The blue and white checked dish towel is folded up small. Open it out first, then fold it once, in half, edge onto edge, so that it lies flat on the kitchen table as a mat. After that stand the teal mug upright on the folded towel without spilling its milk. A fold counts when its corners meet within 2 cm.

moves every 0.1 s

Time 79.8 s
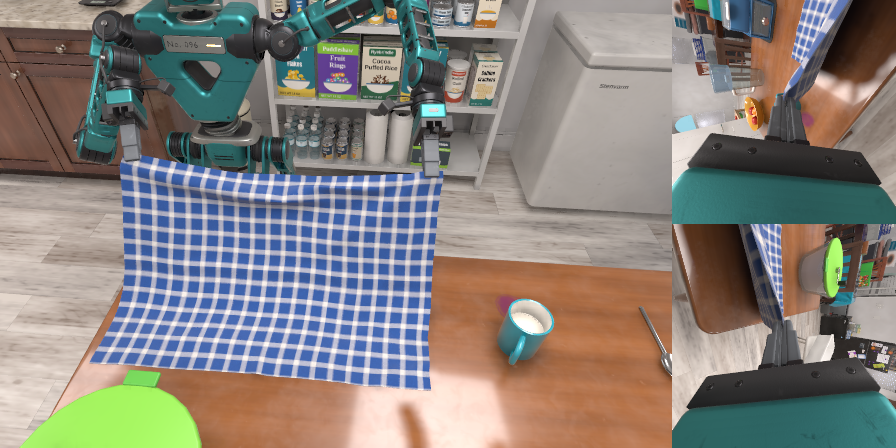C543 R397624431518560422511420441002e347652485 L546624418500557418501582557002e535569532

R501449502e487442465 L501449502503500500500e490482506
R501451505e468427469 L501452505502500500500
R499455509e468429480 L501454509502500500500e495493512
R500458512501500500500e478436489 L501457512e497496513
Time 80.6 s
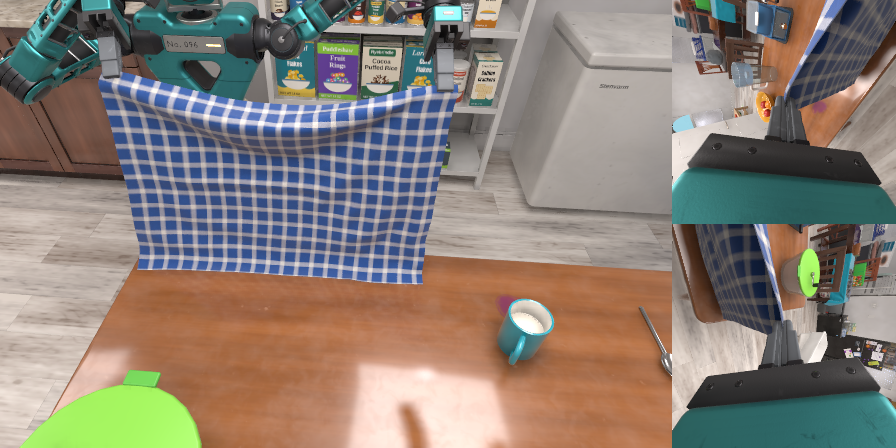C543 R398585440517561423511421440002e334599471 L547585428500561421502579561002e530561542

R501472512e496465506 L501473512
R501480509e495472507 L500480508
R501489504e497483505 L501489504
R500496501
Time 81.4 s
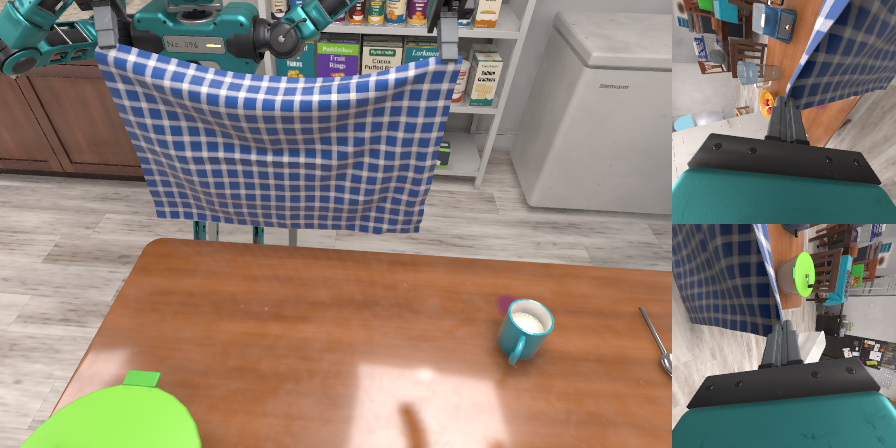C543 R398576445517561423511421440002e332587474 L548576432500561421501579561002e528560544

hold
hold
hold
hold
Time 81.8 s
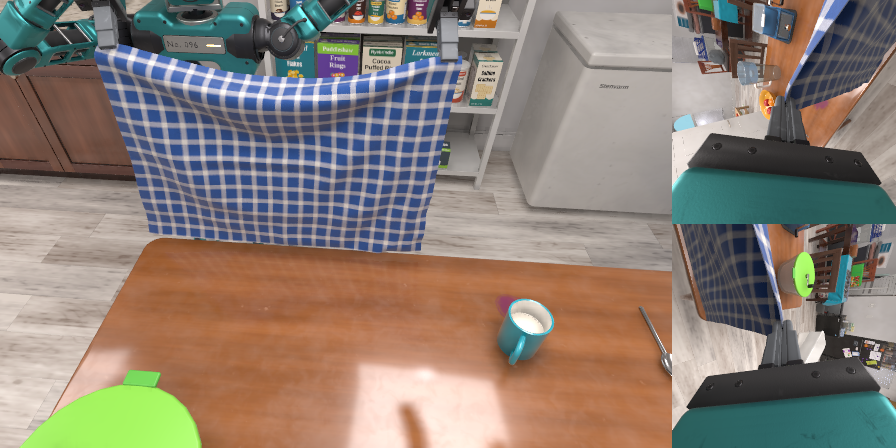C543 R398576444517561423511421440002e332587474 L548576432500561421501579561002e528560544

hold
hold
hold
hold
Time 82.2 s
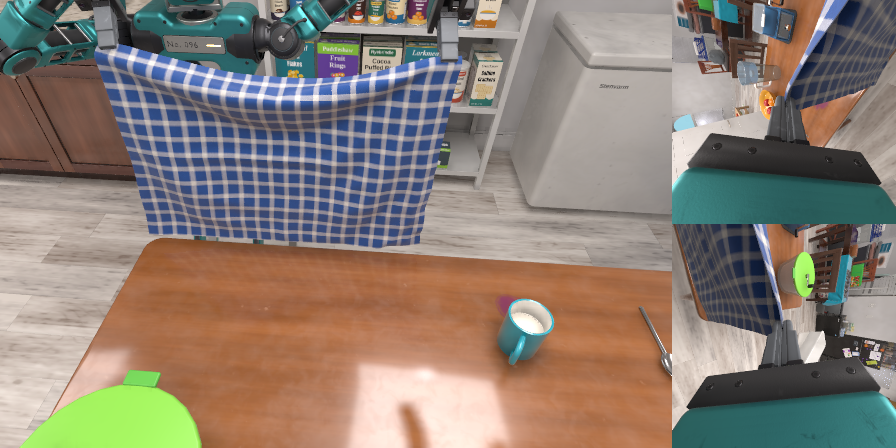C543 R398576444517561423511421440002e332587474 L548576432500561421501579561002e528560544

hold
hold
hold
hold
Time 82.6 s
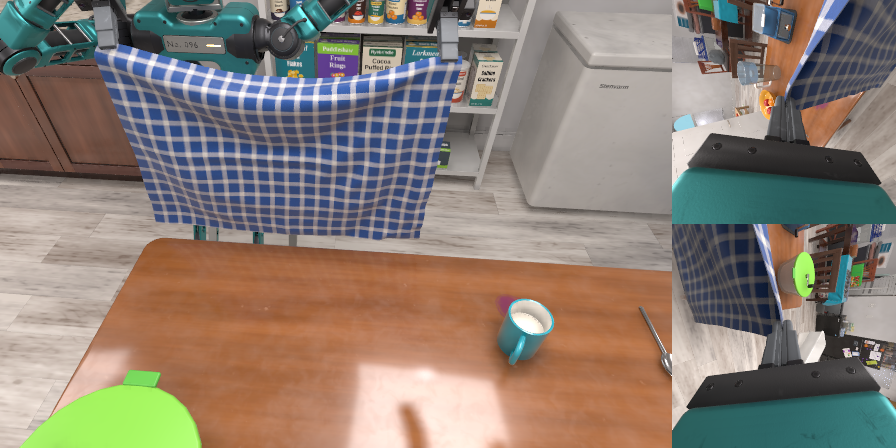C543 R398576444517561423511421440002e332587474 L548576432500561421501579561002e528560544

hold
hold
hold
hold
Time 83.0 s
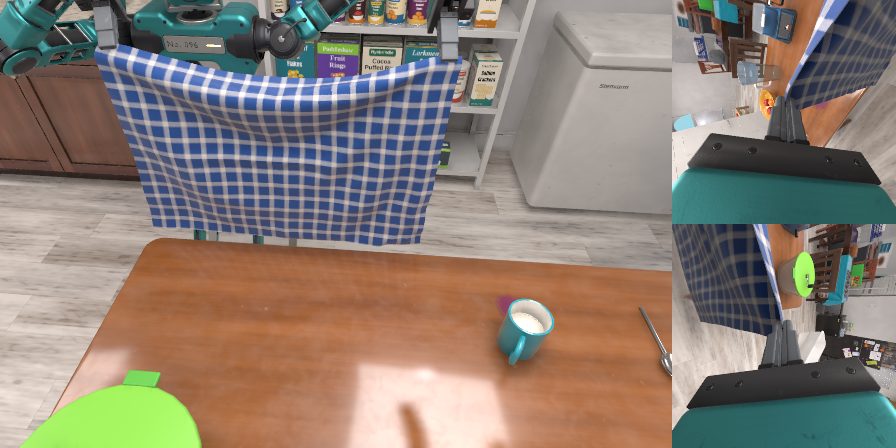C543 R398576444517561423511421440002e332587474 L548576432500561421501579561002e528560544

hold
hold
hold
hold
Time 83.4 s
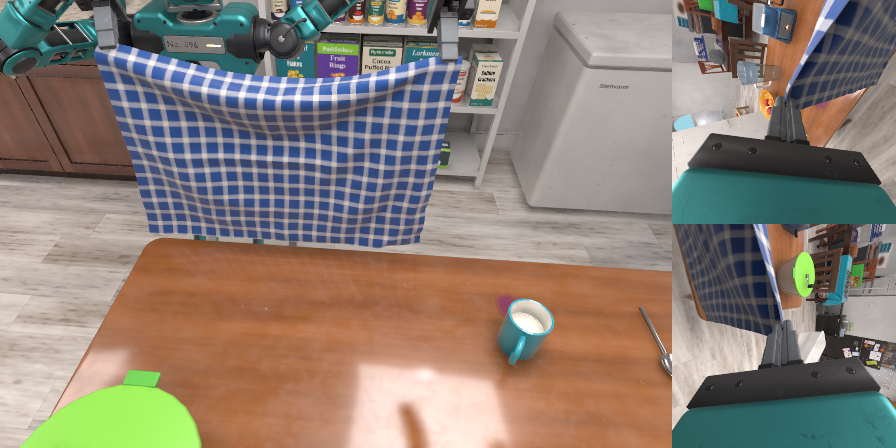C543 R398576444517561423511421440002e332587474 L548576432500561421501579561002e528560544

hold
hold
hold
hold
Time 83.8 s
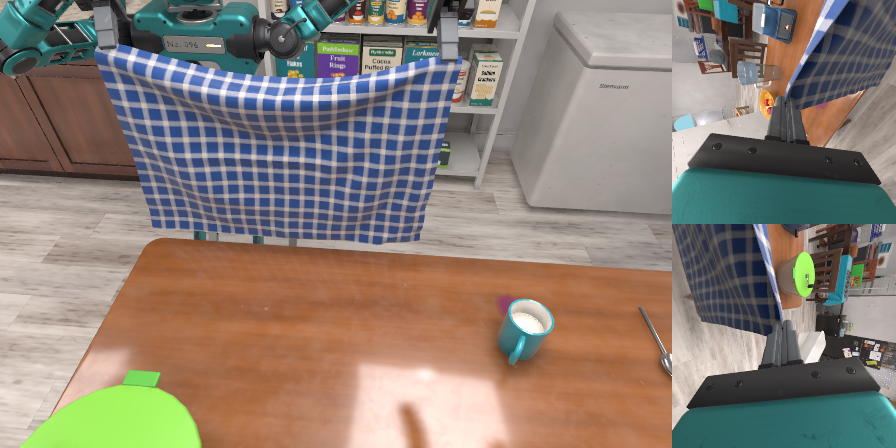C543 R398576444517561423511421440002e332587474 L548576432500561421501579561002e528560544

hold
hold
hold
hold
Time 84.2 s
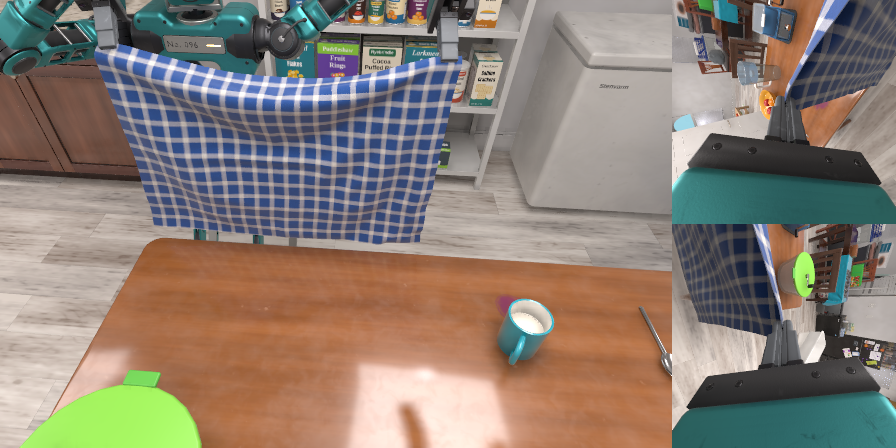C543 R398576444517561423511421440002e332587474 L548576432500561421501579561002e528560544

hold
hold
hold
hold
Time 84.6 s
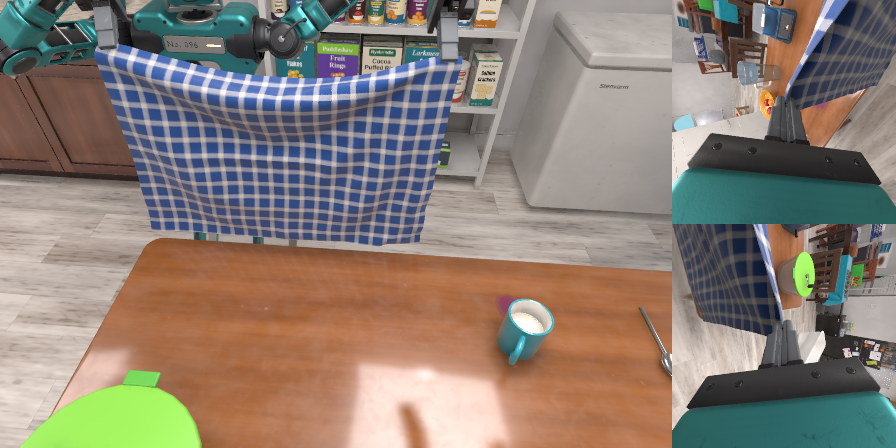C543 R398576444517561423511421440002e332587474 L548576432500561421501579561002e528560544

hold
R500501501 L500501501
R500508504e495500502 L500508504
R500515506e493505501 L500515506
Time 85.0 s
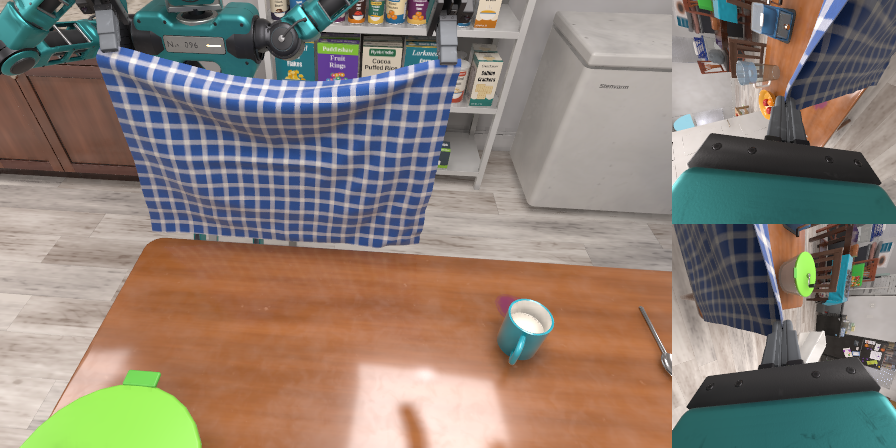C543 R398578446517561423511421440002e331587474 L548578433500561421501579561002e528560545

R500519503e494509500 L500519502
R500520495500500500500 L500520495
R499517483499500500500 L498518484500500500500
R498513473 L498513474499499500500
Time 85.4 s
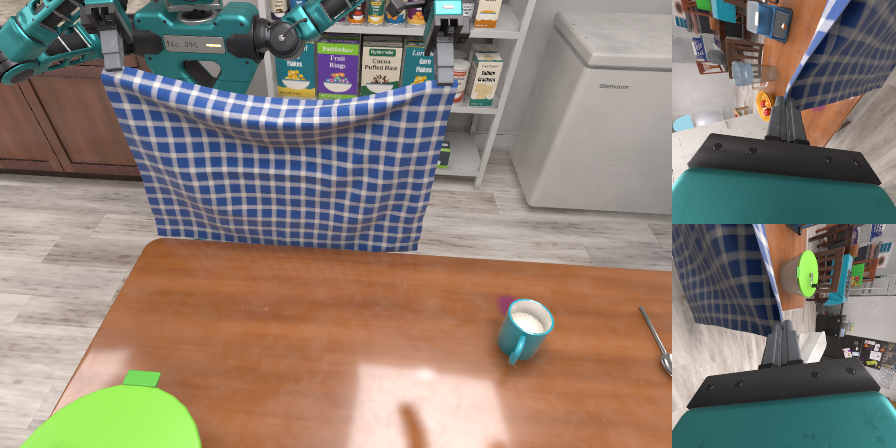C543 R398586441517560422511420441002e328592474 L547586428500561420501580561002e530562544

R496510466499500499500 L497509466498498500500
R496508462498499499500 L496508461498497499500
R496508461497500500500 L496508460498496499500
R496510460 L497509460497495499500
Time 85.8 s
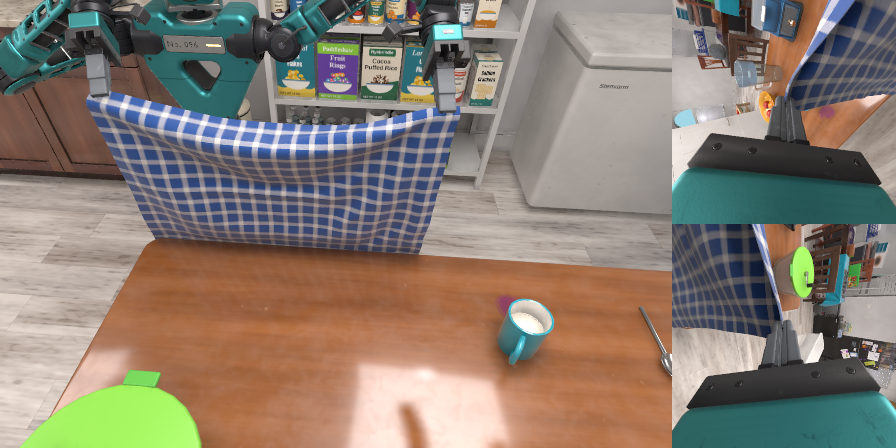C543 R397590424518558421510419443002e326598474 L546590411505559419499581559002e530561530

R496513460498500499500e497511501 L497513460497495499500e489493464
R496517461497500499500e497512501 L496517461497496499500e487494462
R496521462497501500500e499515500 L496520462497496498500e487498462
R497525464497502500500 L496524463497495498500
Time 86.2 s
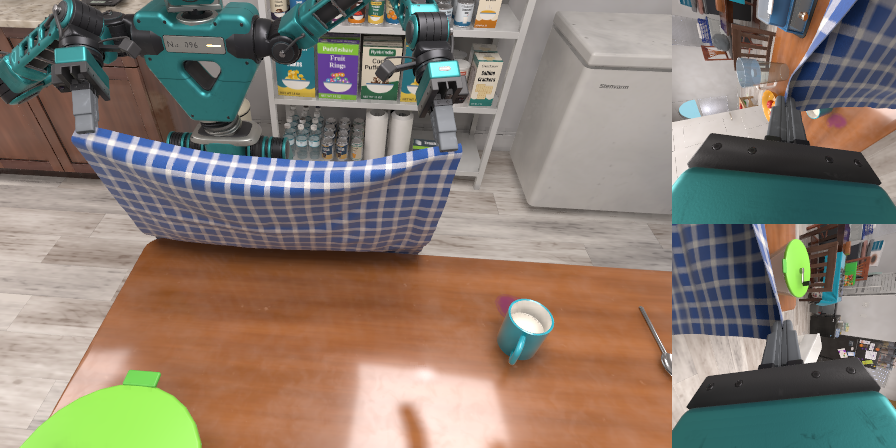C543 R395598407517556419509417445002e326604474 L544599394511556418497583556002e525559513

R497527465497502499500 L496527465497495499500
R497528467497501499500 L496527467497496499500
R498527471497501500500 L497526471497497499500
R498524476497502500500e503512500 L497524475497497499500
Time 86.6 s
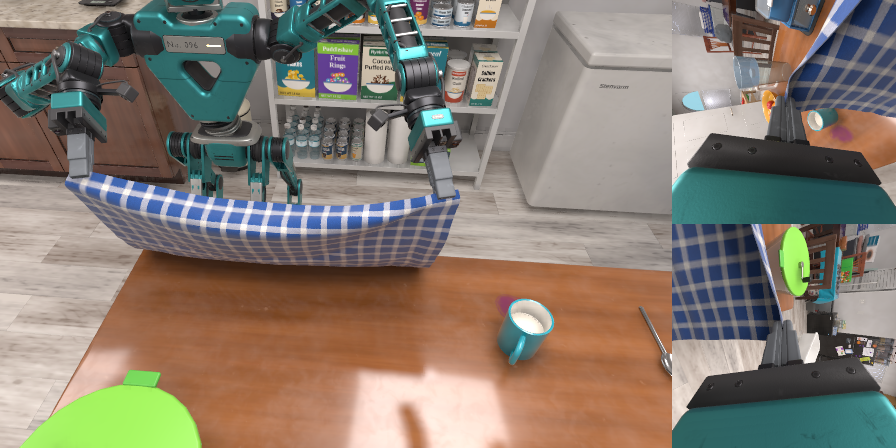C543 R394611393515552416507415448002e328612473 L543611380517552416495585552002e519562497

R499518483497501499500e502508500 L498518482497498499500
R499512489 L498511488498498499500
R500509494499500500500 L499507493
R499508494499501500500 L499507494499499499500
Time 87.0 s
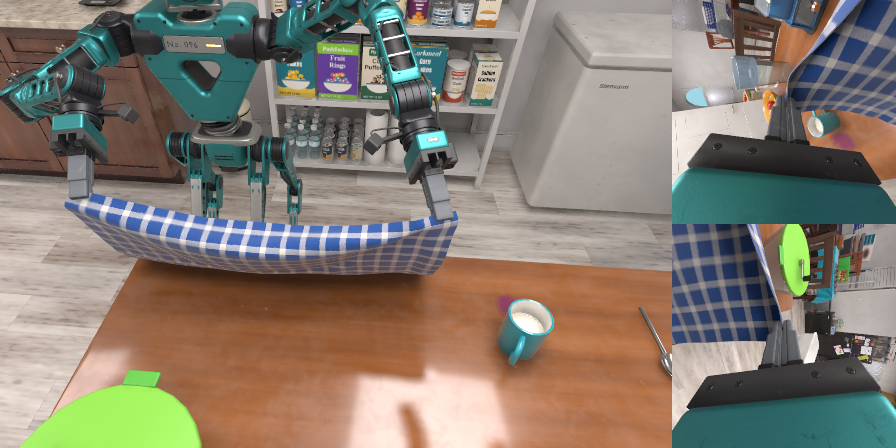C543 R394616388515550415507413450002e328615474 L542616375520550416494586550002e515565490

R499511491498501500500 L499512491
R499517488498501499500 L499517487498499500500
R498524485498501499500 L499524485497498500500
R499528484498501500500 L499528485498498499500
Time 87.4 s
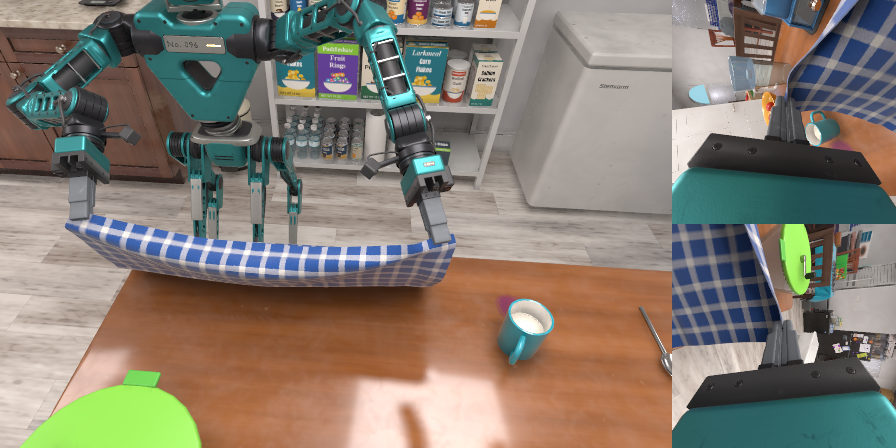C543 R393625382514548413505412453002e330619474 L542625370522548415494588547002e512570483

R499530487e504511501 L499529487
R500528491e502510502 L499528491
R499523494e501511503 L499524494
R499519497e501509502 L499518496
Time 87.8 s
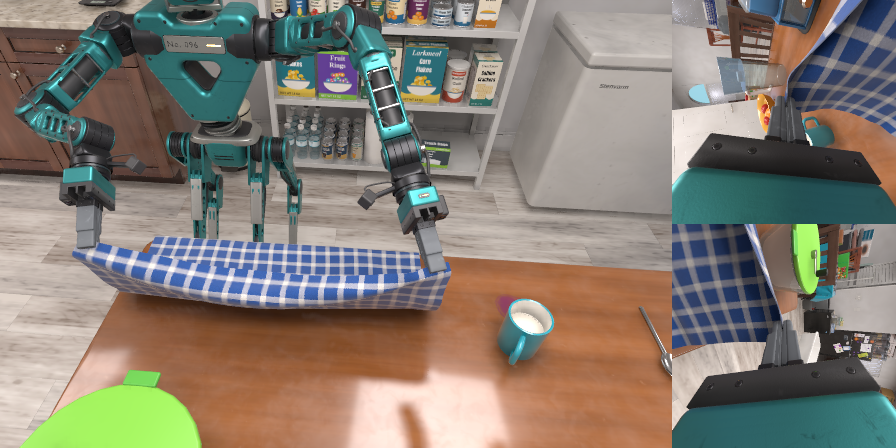C543 R393637379514547413505412453002e331625475 L542636366523547415494588547002e510578477

R499510498 L500510498
hold
hold
hold
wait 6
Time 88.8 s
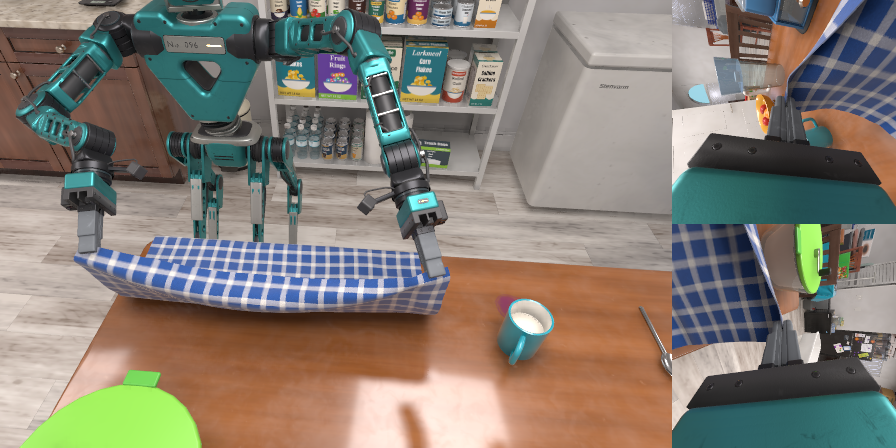C543 R393638378514547413505412453002e331626475 L542638365523547415494588547002e510580476

R499493497499500500500 L500492496497499500500
R499485493498500500500 L499484491495499499500
R499478490497500499500 L499477488495499498500
R499475488497500499500 L499474487494498498500
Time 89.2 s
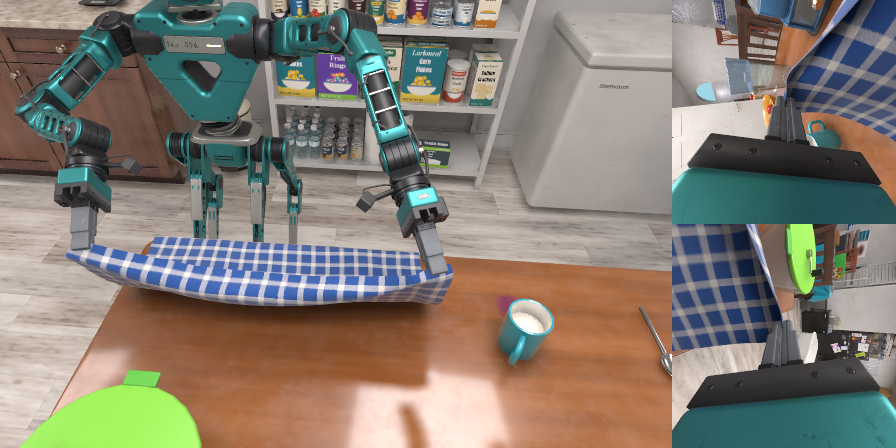C543 R392632376514545412505411456002e332623474 L541632362524542413495591542002e507579474

R499474487497500500500 L499473486493498498500
R499474488497500500500e506485495 L499473486493499497500
R500478490497500499500e504486496 L500478488494499498500e498503497
R500484492 L499482490495499499500e501504499
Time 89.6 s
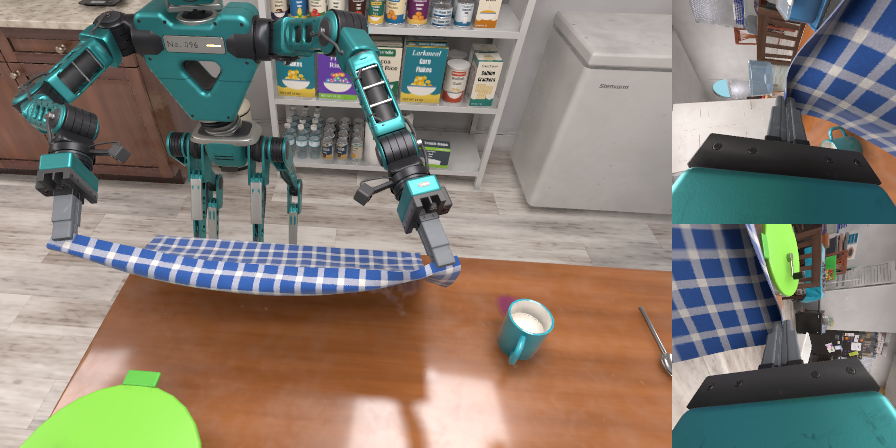C543 R392621370514541410504409459002e335617472 L541621356527533409497594533002e504579472

R499491496499500500500 L500490495
R499497499
hold
hold
